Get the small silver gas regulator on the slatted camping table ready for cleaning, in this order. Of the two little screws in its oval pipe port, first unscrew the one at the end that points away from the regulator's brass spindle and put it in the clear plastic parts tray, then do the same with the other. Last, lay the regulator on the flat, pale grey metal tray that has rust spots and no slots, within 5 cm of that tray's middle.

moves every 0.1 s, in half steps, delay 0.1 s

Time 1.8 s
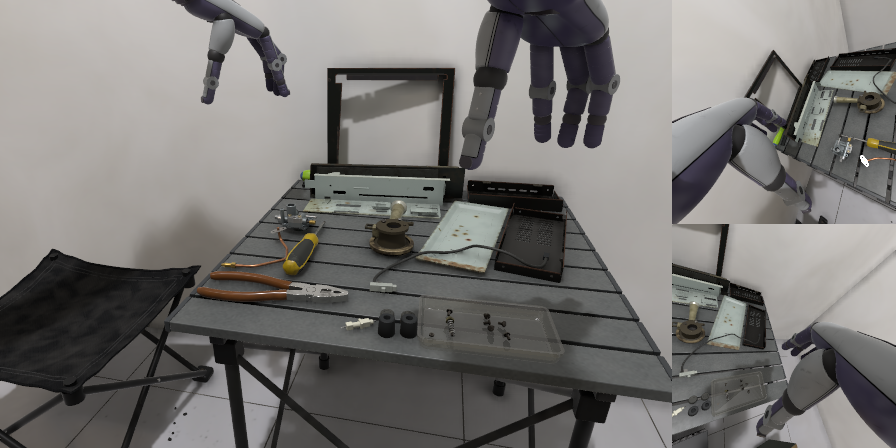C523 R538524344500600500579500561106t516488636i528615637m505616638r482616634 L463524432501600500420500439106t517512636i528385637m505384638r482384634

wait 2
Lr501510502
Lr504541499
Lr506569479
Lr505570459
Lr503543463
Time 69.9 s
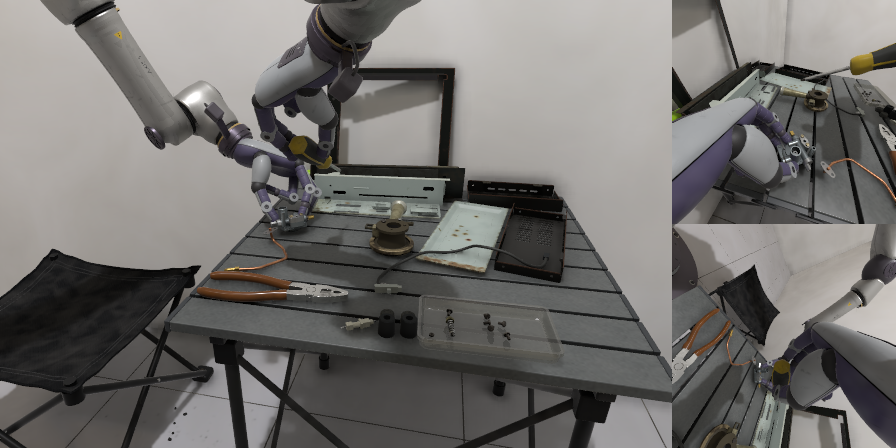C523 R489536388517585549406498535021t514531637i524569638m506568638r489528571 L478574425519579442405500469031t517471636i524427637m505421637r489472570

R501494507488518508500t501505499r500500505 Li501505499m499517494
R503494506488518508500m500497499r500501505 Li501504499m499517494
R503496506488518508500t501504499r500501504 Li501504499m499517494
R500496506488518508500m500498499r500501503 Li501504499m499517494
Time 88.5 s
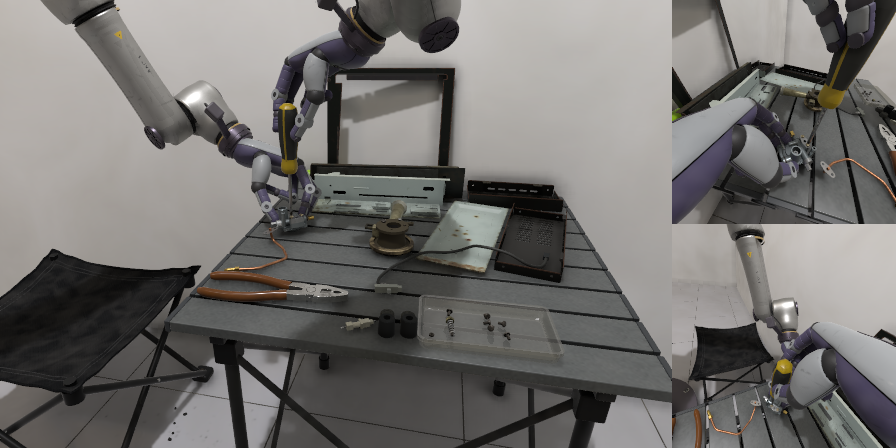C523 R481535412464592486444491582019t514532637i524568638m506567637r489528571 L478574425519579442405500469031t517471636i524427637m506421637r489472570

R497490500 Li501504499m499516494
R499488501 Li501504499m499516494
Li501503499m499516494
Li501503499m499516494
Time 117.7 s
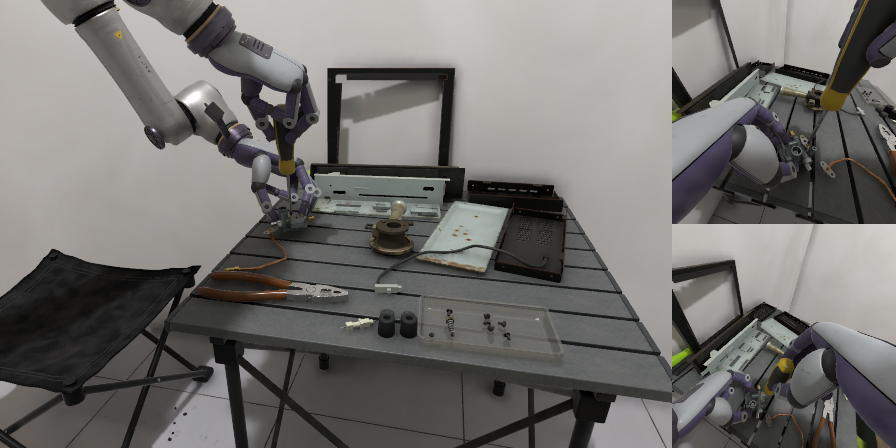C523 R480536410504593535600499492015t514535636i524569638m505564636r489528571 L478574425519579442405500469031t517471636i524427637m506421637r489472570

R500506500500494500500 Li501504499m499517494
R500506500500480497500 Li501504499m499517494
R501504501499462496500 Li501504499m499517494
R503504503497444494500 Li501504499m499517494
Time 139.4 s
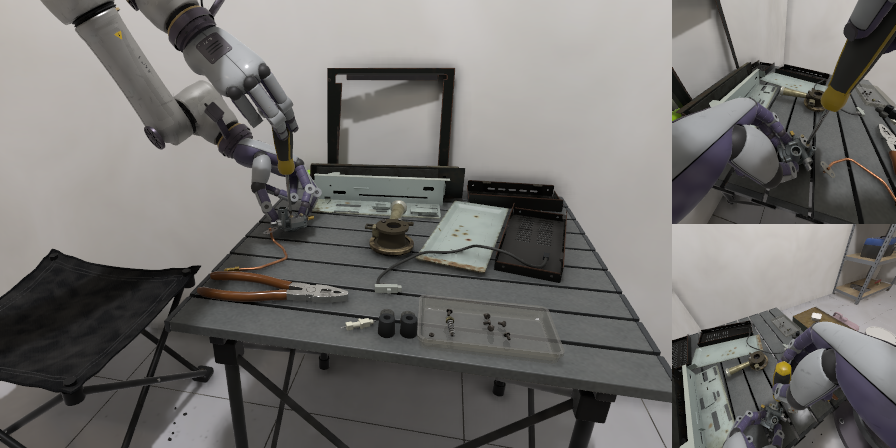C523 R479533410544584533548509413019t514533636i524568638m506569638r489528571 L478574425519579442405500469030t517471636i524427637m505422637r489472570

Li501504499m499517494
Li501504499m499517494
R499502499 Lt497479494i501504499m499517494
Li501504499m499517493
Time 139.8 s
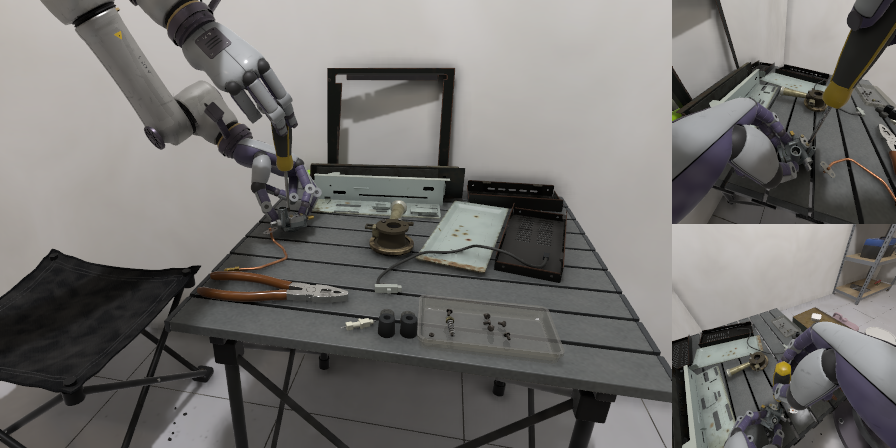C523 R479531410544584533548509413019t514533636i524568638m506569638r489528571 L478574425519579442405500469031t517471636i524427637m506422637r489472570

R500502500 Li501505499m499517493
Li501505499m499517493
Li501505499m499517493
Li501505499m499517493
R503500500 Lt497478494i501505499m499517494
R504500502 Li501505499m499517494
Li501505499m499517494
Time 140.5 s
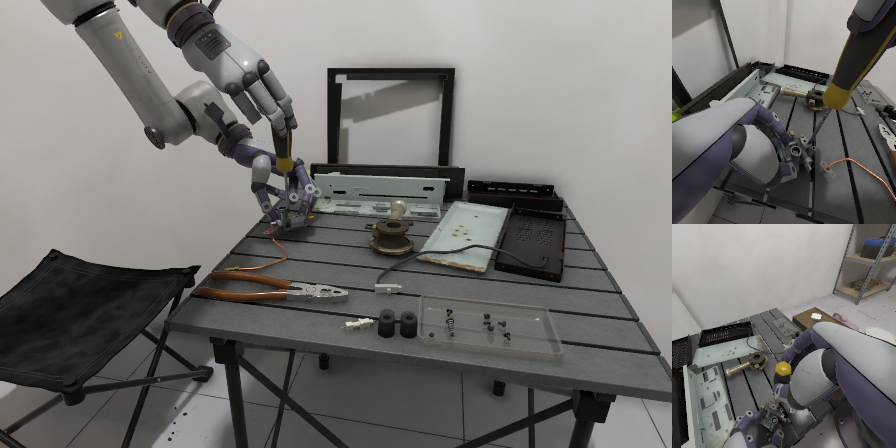C523 R479532410544584533548509413019t514533636i524568638m506569638r489528571 L478574425519579442405500469030t517471636i524427637m506422637r489472570

Li501505499m499517494
Lt496479494i501504499m499517494
Lt496480494i501504499m499517494
Lt496481494i501504499m499516494
R501502501 Li501504499m499516494
R501504501 Li501504499m499516494
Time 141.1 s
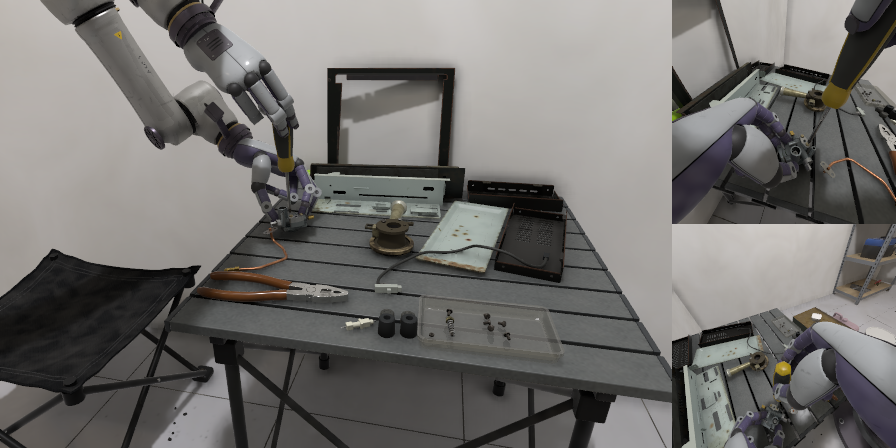C523 R479532410544584533548509413019t514533636i524568638m505569638r489528571 L478574425519579442405500469031t517471636i524427637m505421637r489472570

R501506501 Lt497480494i501504499m499517494
R500508500 Lt497479494i501505499m499517494
Li501505499m499517493
Li501505499m499517493
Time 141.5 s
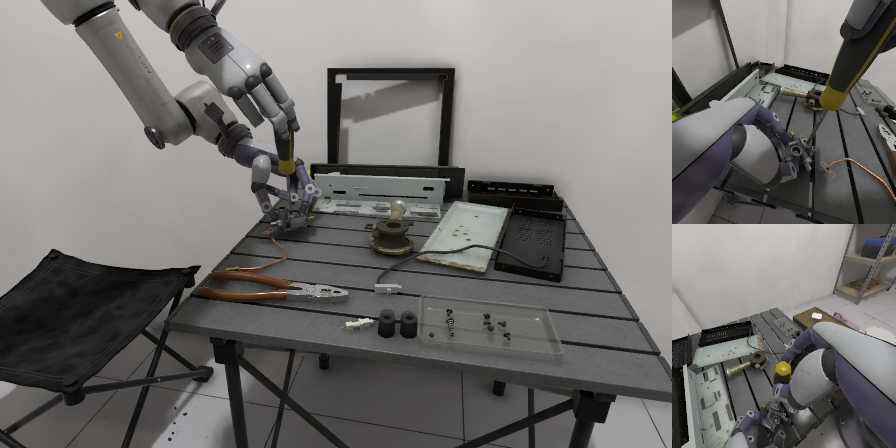C523 R479533410544584533548509413018t514533636i524568638m506569638r489528571 L478574425519579442405500469031t517471636i524427637m505422637r489472570

Lt496478494i501505499m499517494
Li501505499m499517494
R500502500 Li501505499m499517494
R500498500 Lt496479494i501504499m499517494
R500492500 Lt496480494i501504499m499517494
Li501504499m499516494
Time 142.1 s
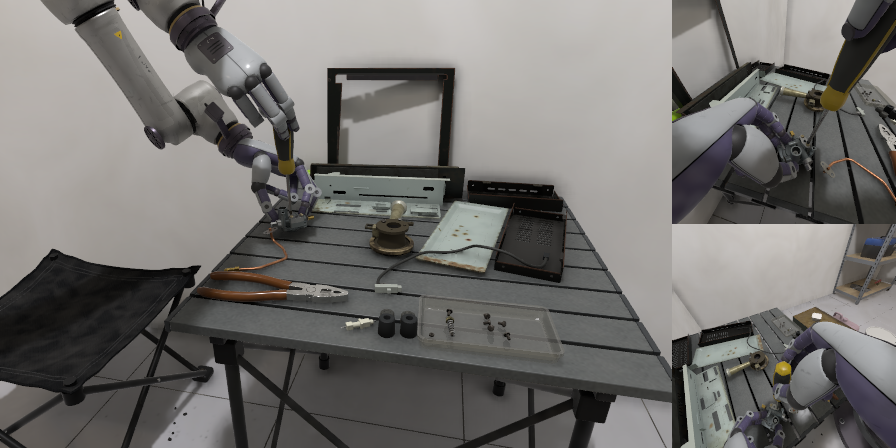C523 R479533410544584533548509413019t514533636i524568638m506569638r489528571 L478574425519579442405500469030t517471636i524427637m505422637r489472570

Lt496481494i501504499m499516494
R500502500 Li501503499m499516494
Li501503499m499516494
Lt496480494i501504499m499516494
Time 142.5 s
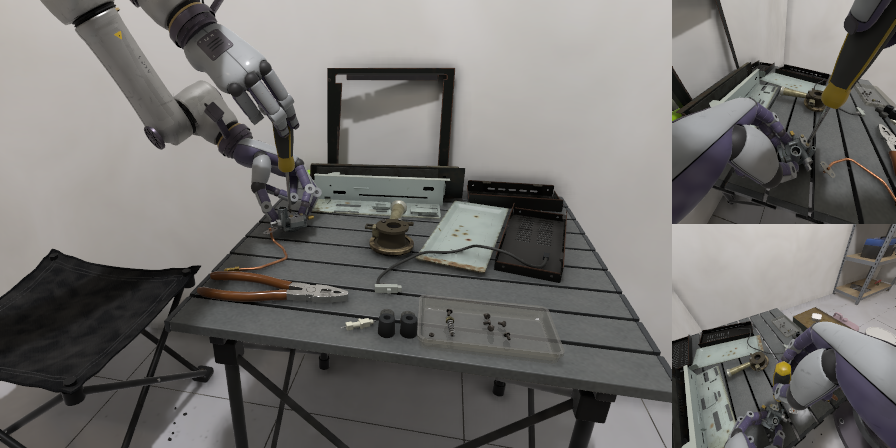C523 R479532410544584533548509413019t514533636i524568638m506569638r489528571 L478574425519579442405500469031t517471636i524427637m506421637r489472570

Lt497478493i501505499m499517493
Lt497477493i501505499m499518493
Li501505499m499518493
Li501506499m499518493
R500502500 Li501506499m499518493
R500504500 Li501506499m499518493
R500506500 Li501505499m499518493
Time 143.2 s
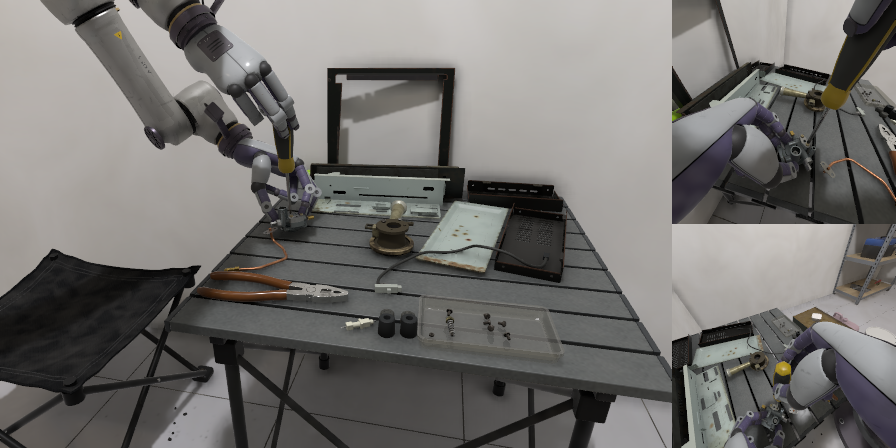C523 R479532410544584533548509413019t514533636i524568638m505569638r489528571 L478574425519579442405500469030t517471636i524427637m505422637r489472570

R500508500 Lt497478494i501505499m499517494
Li501505499m499517494
Lt496479494i501505499m499517494
Li501504499m499517494
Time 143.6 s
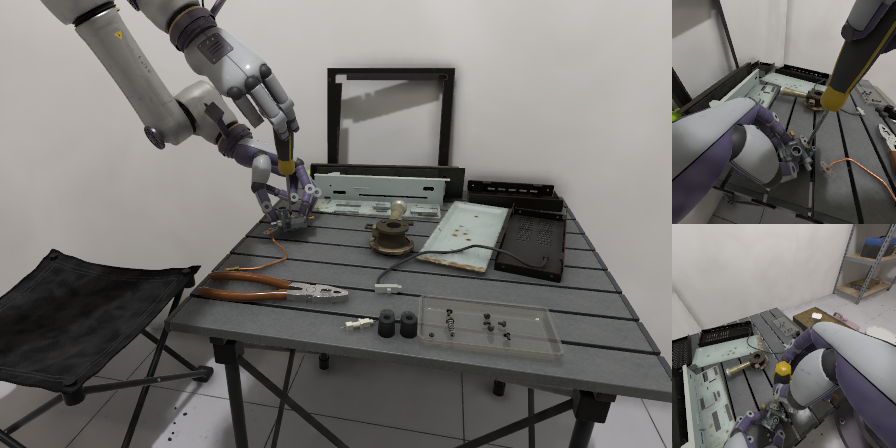C523 R479533410544584533548509413018t514533636i524568638m505569637r489528571 L478574425519579442405500469030t517471636i524427637m506421637r489472570

Lt496480494i501504499m499516494
Lt496481495i501504499m499516494
R500500500 Lt496482495i501504499m499516494
R500498500 Li501503499m499516494
R503498500 Li501503499m499516494
R503500500 Li501503500m499516495
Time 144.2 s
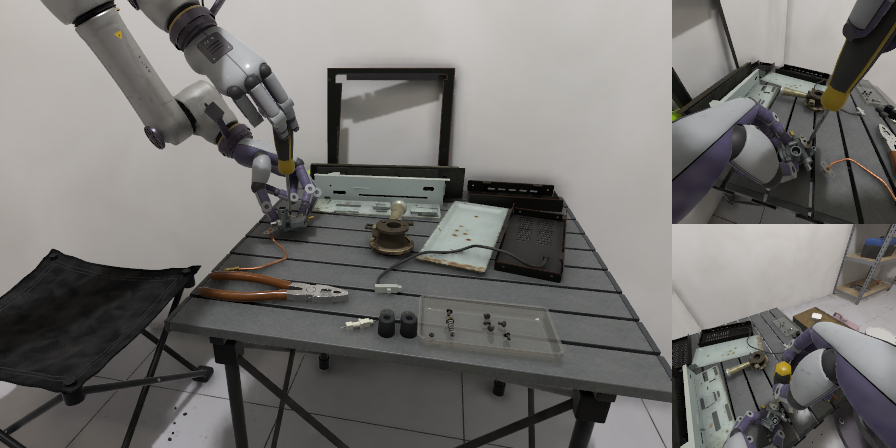C523 R479533410544584533548509413018t514533636i524568638m505569638r489528571 L478574425519579442405500469031t517471636i524427637m506422637r489472570

R500506500 Lt496481494i501504499m499516494
R500510500 Lt496480494i501504499m499517494
Li501504499m499517494
Li501504499m499516494
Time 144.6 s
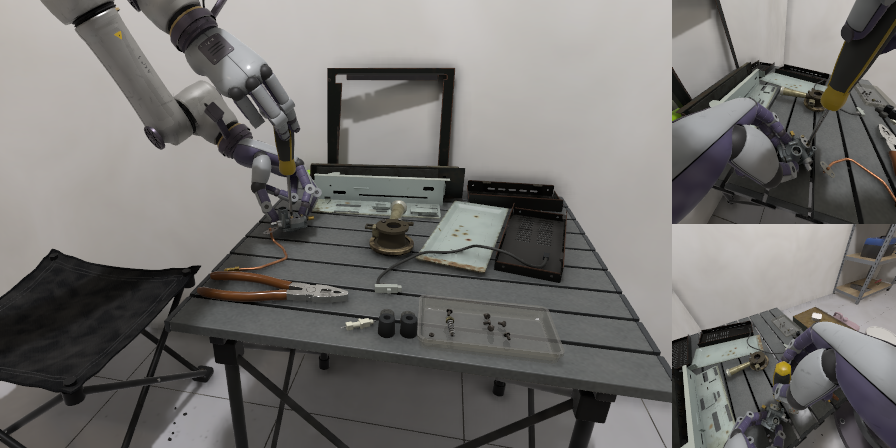C523 R480533410544584533548509413018t514533636i524568638m505568637r489528571 L478574425519579442405500469030t517471636i524427637m505421637r489472570

Li501504499m499517494
Li501504499m499517494
R500506500500496500500 Lt496480494i501505499m499517494
R501506499500478497500 Li501505499m499517494
R504506499499456496500 Li501504499m499517494
R504506496499430493500 Li501504499m499517494
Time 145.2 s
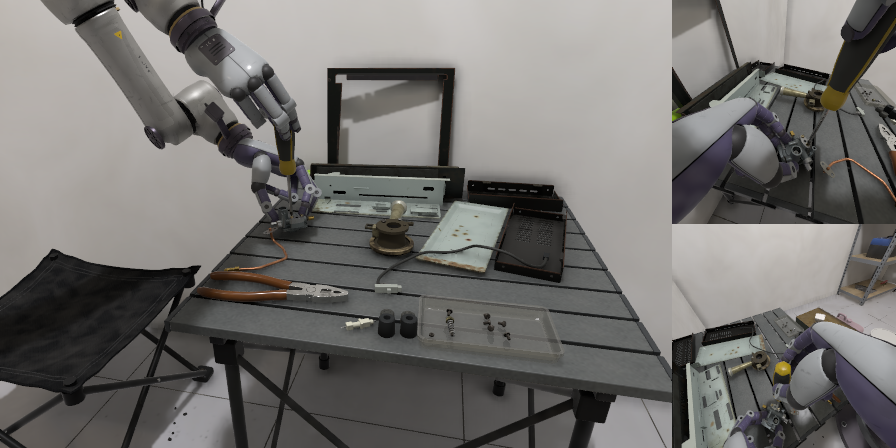C523 R480533410543583536554508416018t514533636i524568638m505568637r489528571 L478574425519579442405500469030t517471636i524427637m506421637r489472570

R507506496498412491500 Li501504499m499517494
R506504497496402490500 Li501504499m499517494
R507504496498400489500 Li501504499m499517494
R507506499498404491500 Lt495480494i501504499m499517494
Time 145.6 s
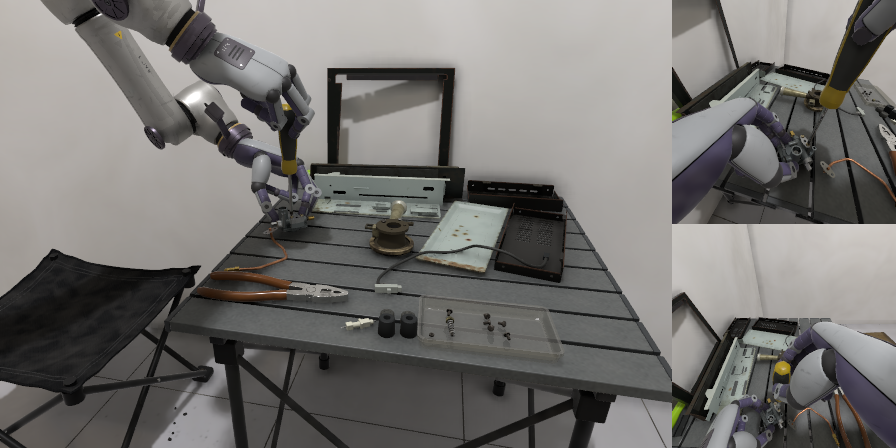C523 R481533410520581555593502463019t514533636i524568638m505568637r489528571 L478574425519579442405500469030t517471636i524427637m505421637r489472570

R506504500498406491500 Li501504499m499517494
R503504500499408490500 Li501504499
R501504501499410490500 Li501504499
R504504507498412491500 Li501504499
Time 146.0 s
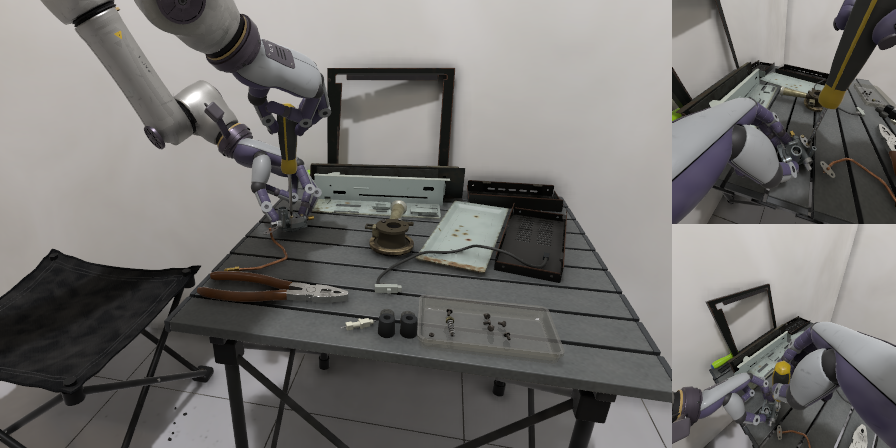C523 R481533411485582555594495532019t515533636i524569638m506568637r489528571 L478574425519579442405500469030t517471636i524427637m506421637r489472570

R504504504499418493500 Li501504499
R501504501500422492500 Li501504499m499517493
R503504500500432494500 Li501505499m499517493
R501504501500440494500 Li501505499m499517493
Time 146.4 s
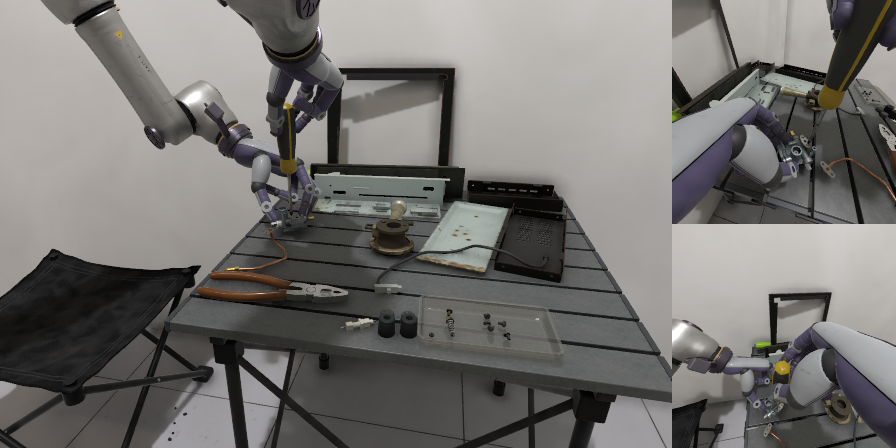C523 R480533412462585537557491581019t515533636i524569638m506568637r489528571 L478574425519579442405500469030t517471636i524427637m505421637r489472570

R500504503500446494500 Lt495479494i501505499m499517494
R501504504499450496500 Li501505499m499517494
R501504501500454497500 Li501504499m499517494
R500504503500456497500 Li501504499m499517494
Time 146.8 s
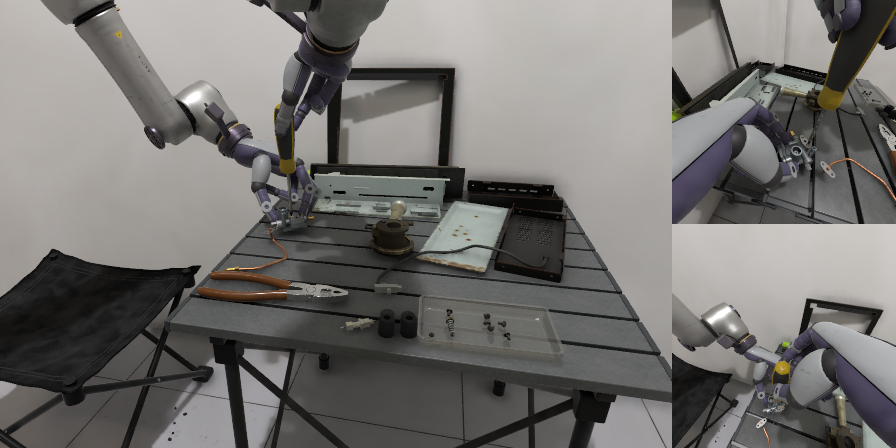C523 R480533412454587518519490598019t515533636i524569638m505568637r489528571 L478574425519579442405500469030t517471636i524427637m505422637r489472570

R498502504500458497500t500524492m500487494 Lt495480494i501504499m499517494
R500502503500458497500 Li501504499m499517494
R499504501500458497500 Li501504499m499517494
R499504501500454497500 Li501504499m499517494
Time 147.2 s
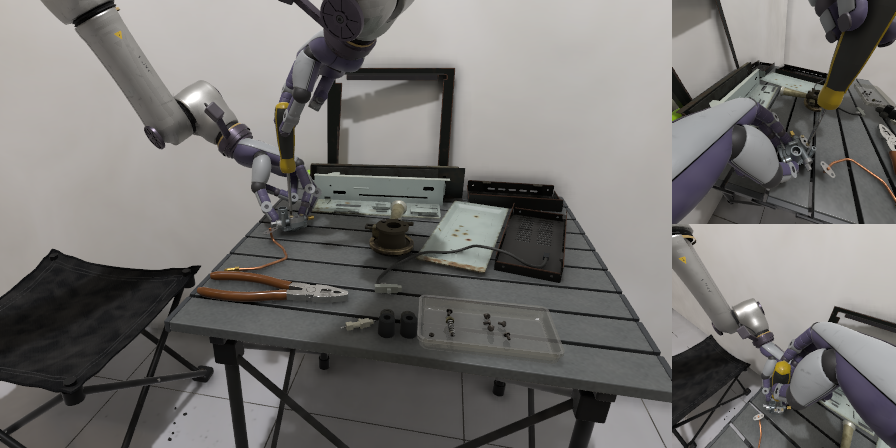C523 R480533412454589502486490599019t515533636i524569638m506568637r489528571 L478574425519579442405500469030t517471636i524427637m505422637r489472570

R496504501500448497500 Li501504499m499517494
R496506498499458496500 Li501504499m499517494
R497506497499480499500 Li501504499m499517494
R500504497 Li501504499m499517494
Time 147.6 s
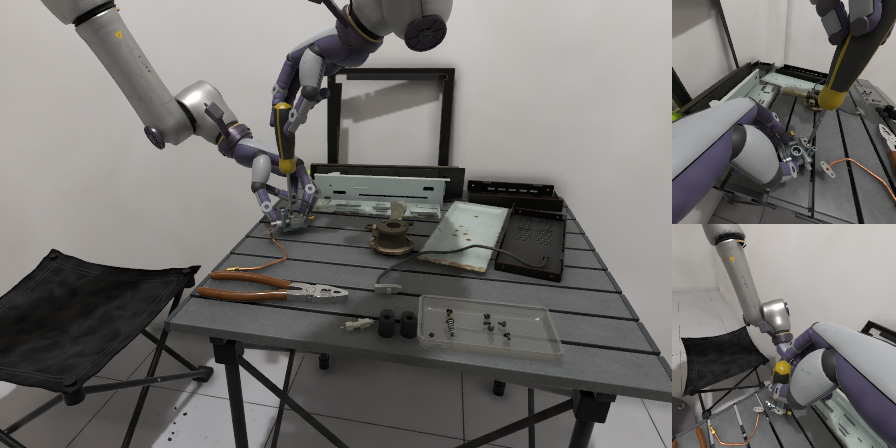C523 R480533412459590487454492588019t515533636i524569638m506568637r489528571 L478574425519579442405500469030t517471636i524427637m506422637r489472570

Li501504499m499517494
Li501504499m499517494
R499500499 Li501504499m499517494
R499492499 Li501504499m499517494
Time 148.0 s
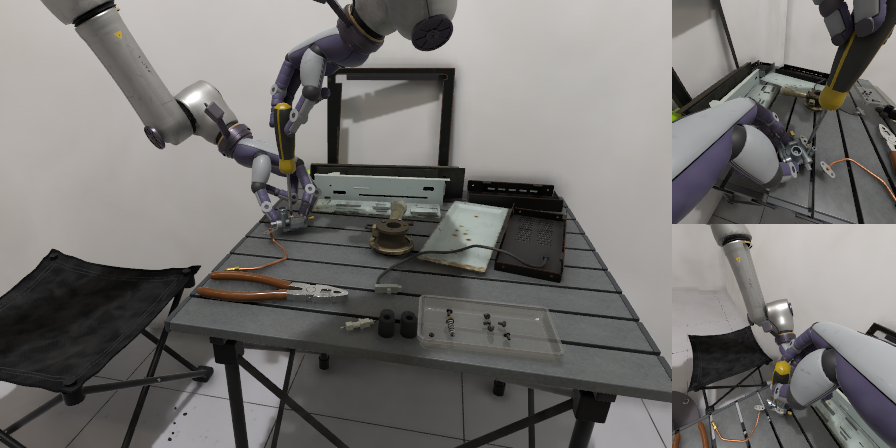C523 R480533411459590486452491587019t515533636i524569638m506568637r489528571 L478574425519579442405500469030t517471636i524427637m506422637r489472570

R501484501500512503500 Lt495479494i501504499m499517494
R501482501501534504500 Li501504499m499517493
R501486499501548504500 Li501504499m499517493
R503492494500550506500 Li501504499m499517493
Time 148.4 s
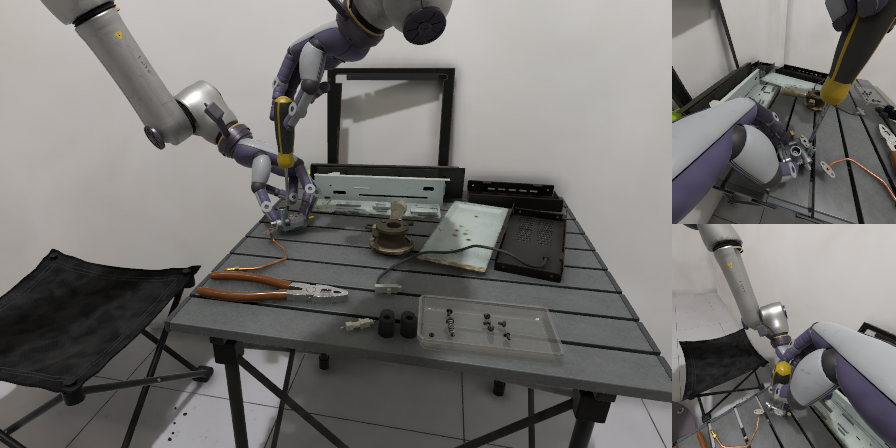C523 R480530412456589492463490592019t514533636i524568638m505568637r489528571 L478574425519579441405500469030t517471636i524427637m505421637r489472570

R503498494500544506500 Lt496479494i501504500m499517494
R500500494500542503500 Li501504500m499517494
R500502494500542503500 Li501504500m499517494
R499502493500542503500 Lt496480494i501504499m499517494
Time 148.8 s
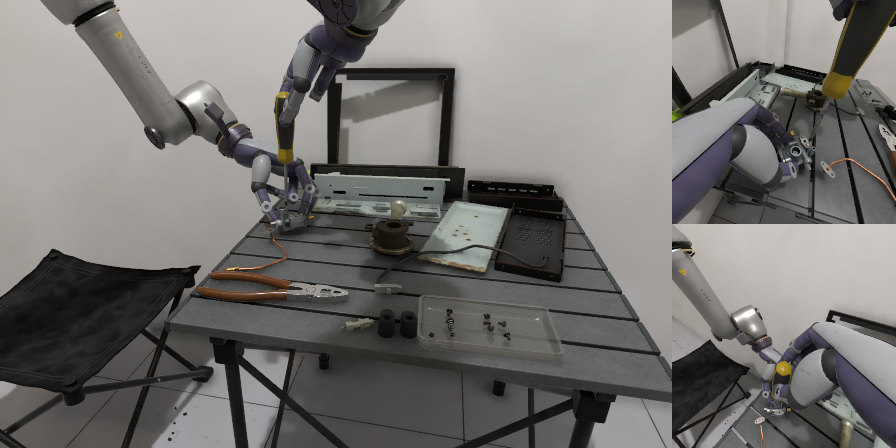C523 R480529412452587508497489599019t513533636i524568638m505568637r489528571 L478574425519579441405500469030t517471636i524427637m506421637r489472570

R499502496500540503500 Lt496482495i501503499m499516494
R497502497500540503500 Lt496483495i501503499m499515494
R499500499500542503500 Li501503499
R496498501500550503500 Li501503499
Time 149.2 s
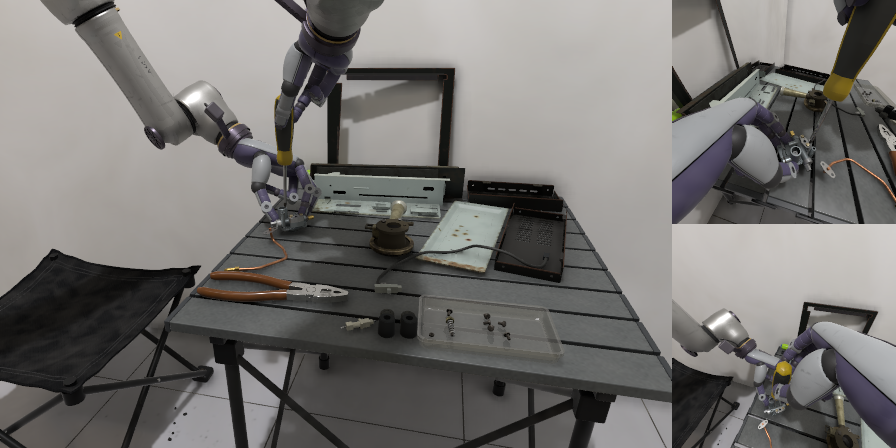C523 R480530411454585524529489595019t513533636i524568638m505568637r489528571 L478574425519579441405500469031t517471636i524427637m506421637r489472570

R499498501500556506500 Lt496482495i501503499m499516494
R499500499500560506500 Lt497480494i501504499m499516494
R497502500500568506500 Lt497479494i501504499m499517494
R493502498500576506500 Lt497478494i501505499m499517494
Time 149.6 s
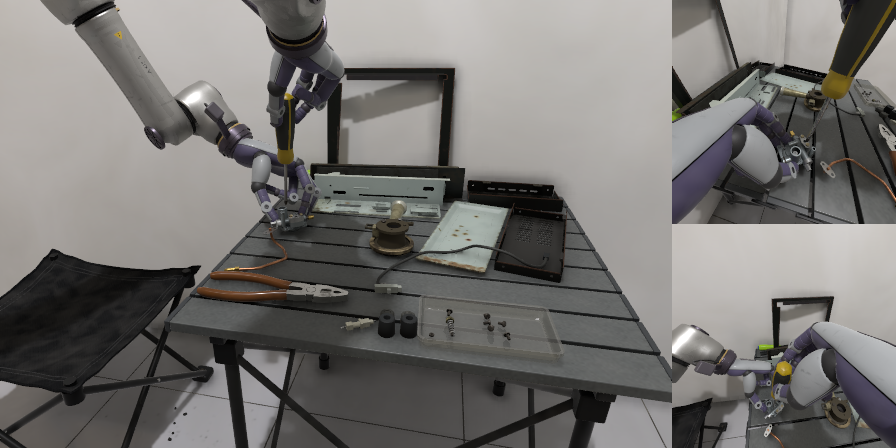C523 R481529411463583541565491576019t513533636i524568638m505568637r489528571 L478574425519579441405500469031t517471636i524427637m506422637r489472570

R494500497501582507500 Li501505499
R493500498501586507500 Li501505499
R492500500501588507500 Li501505499m499517494
R491500502500590508500 Lt497479494i501505499m499517494
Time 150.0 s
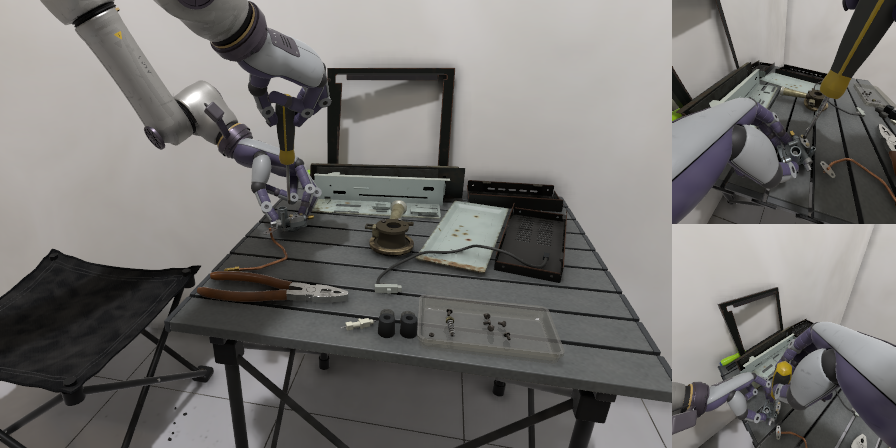C523 R481530410488581557597496525019t513533636i524568638m506568637r489528571 L478574425519579441405500469031t517471636i524427637m506422637r489472570

R491500505500590508500 Li501504499m499517494
R491500505501594510500 Lt497480494i501504499m499517494
R491500508501600510500 Li501504499m499516494
R491500508501596510500 Li501504499m499516494
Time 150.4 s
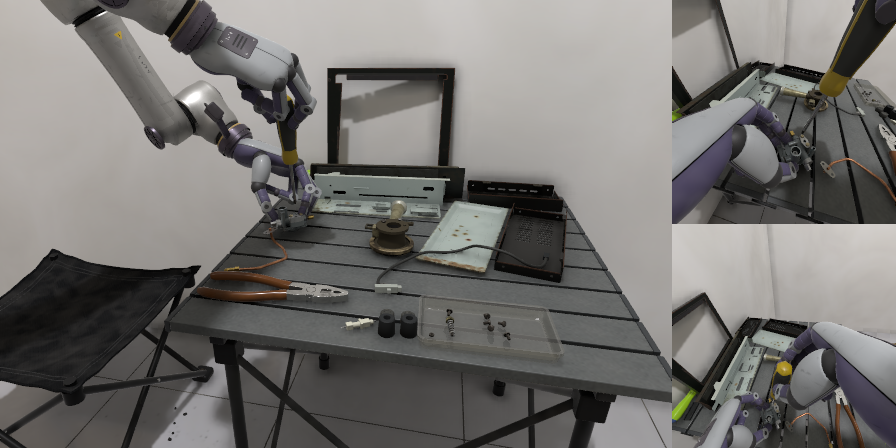C523 R480530410522582554591503458019t513533636i524568638m506568637r489528571 L478574425519579442405500469031t517471636i524427637m506421637r489472570

R493500507501580510500 Li501504499m499517494
R496502504501556507500 Lt497479494i501504499m499517494
R500506503501526504500 Li501504499m499517494
R503510500 Li501504499m499517494
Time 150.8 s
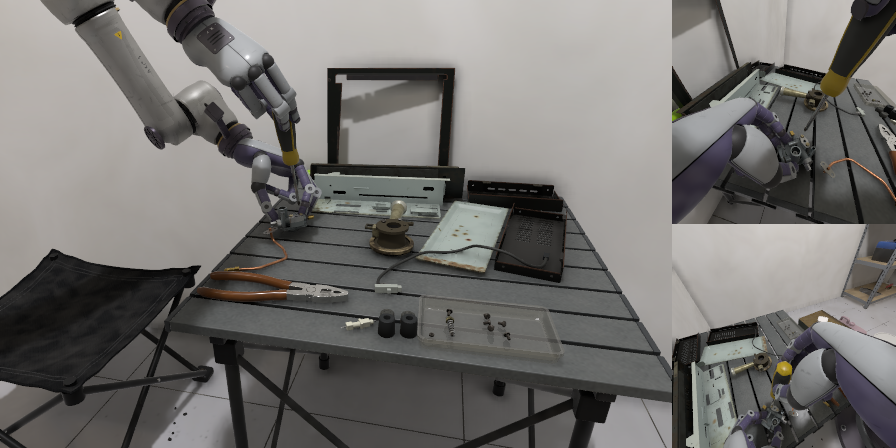C523 R479530410543584534551508414019t513533636i524568638m506568637r489528571 L478574425519579442405500469031t517471636i524427637m505421637r489472570

R503510500 Li501504499m499517494
R500508500 Li501504500m499517494
Li501504500m499517494
Li501504499m499517494
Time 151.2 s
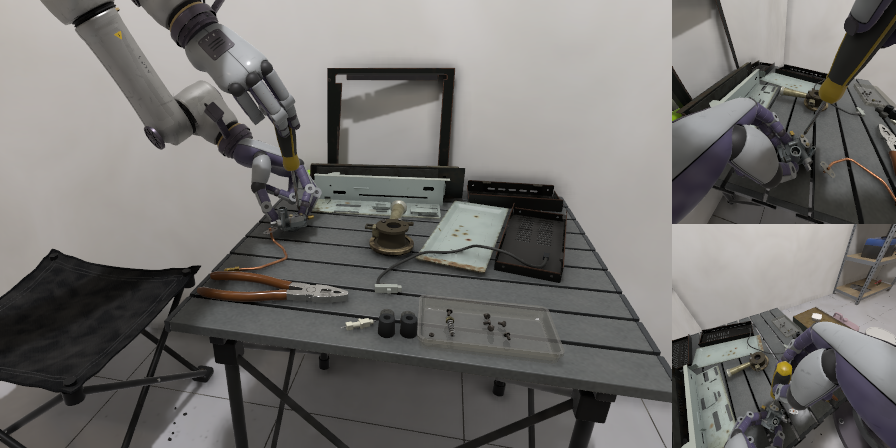C523 R480532410544584533548509413019t513533636i524568638m506568637r489528571 L478574425519579442405500469031t517471636i524427637m505421637r489472570

Lt497480494i501504499m499517494
Lt497481495i501503499m499516494
R500498503499500501500 Lt497482495i501503499m499516494
R507496505495500510500t503524492i500488496m500487495 Li501503499m499516494
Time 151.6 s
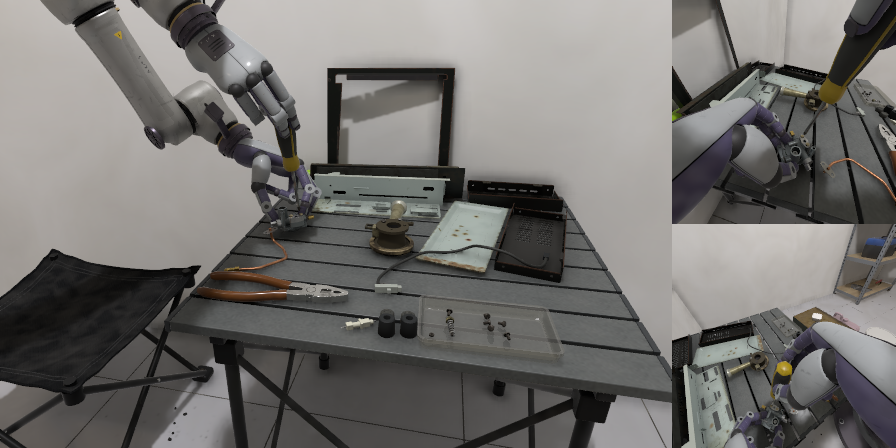C523 R480532410544584533549509413019t513533636i524568638m506568637r489528571 L478574425519579442405500469031t517471636i524427637m505421637r489472570

R508494503494500514500 Li501503499m499516494
R499496499 Lt497480494i501504499m499517494
R490500498 Lt497479494i501504500m499517494
R493506498 Lt497478493i501505499m499517493
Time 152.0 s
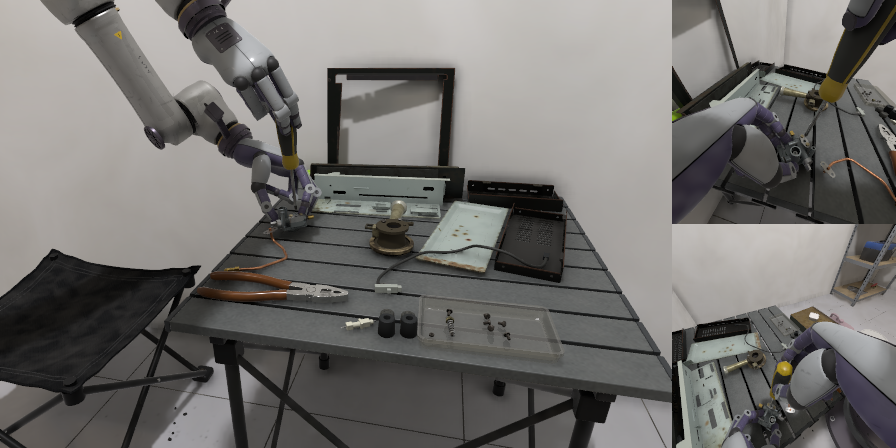C523 R480531410538588530548509413019t513533636i524568638m506568638r489528571 L478574425519579442405500469031t517471636i524427637m505421637r489472570

R501508501499500501500 Li501505499m499517493
Lt497479494i501504499m499517494
Lt497480494i501504499m499517494
Li501504499m499516494
